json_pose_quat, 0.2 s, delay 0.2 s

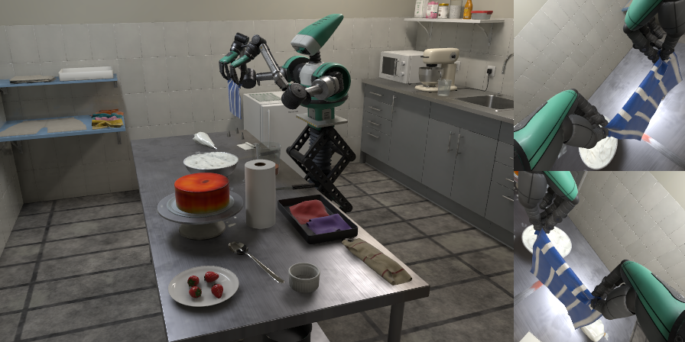R 481 -96 1253, 2 1 -100, 93 37 2, 0, tips 14 37 125, 20 49 125, 4 50 125, -13 47 122, -27 49 109. L 483 77 1254, 1 0 -100, -94 35 -1, 0, tips 15 -37 125, 21 -49 125, 3 -47 125, -12 -47 122, -28 -49 109. Base. Camera 1143 2241 1594, -31 -89 -34, -94 33 -1
{"right": {"position": [0.481, -0.096, 1.253], "rotation": [0.005, 0.561, 0.828, 0.010], "gripper": 0.000, "thumb": [0.014, 0.037, 0.125], "index": [0.020, 0.049, 0.125], "middle": [0.004, 0.050, 0.125], "ring": [-0.013, 0.047, 0.122], "little": [-0.027, 0.049, 0.109]}, "left": {"position": [0.483, 0.077, 1.254], "rotation": [0.005, -0.571, 0.821, -0.006], "gripper": 0.000, "thumb": [0.015, -0.037, 0.125], "index": [0.021, -0.049, 0.125], "middle": [0.003, -0.047, 0.125], "ring": [-0.012, -0.047, 0.122], "little": [-0.028, -0.049, 0.109]}, "base": [0.000, 0.000, 0.000]}

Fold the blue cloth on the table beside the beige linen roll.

{"right": {"thumb": [0.017, 0.057, 0.117], "index": [0.020, 0.038, 0.120], "middle": [0.005, 0.045, 0.123], "little": [-0.028, 0.050, 0.109]}, "left": {"position": [0.482, 0.078, 1.254], "thumb": [0.017, -0.056, 0.118], "index": [0.020, -0.039, 0.121], "middle": [0.005, -0.043, 0.123], "ring": [-0.012, -0.048, 0.122], "little": [-0.028, -0.050, 0.109]}, "base": [-0.001, 0.112, -0.001]}
